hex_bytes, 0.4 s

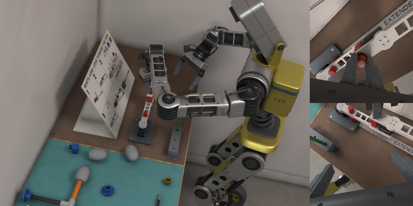R 252 1192 1448, -45 83 -33, -57 3 82, 108. L 112 1240 1420, 0 100 0, 89 0 47, 16. Base. Camera 2219, 7 68 73, 99 -10 0

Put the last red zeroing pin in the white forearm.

8008008008008008000537FF80D855800800800FF5800800800
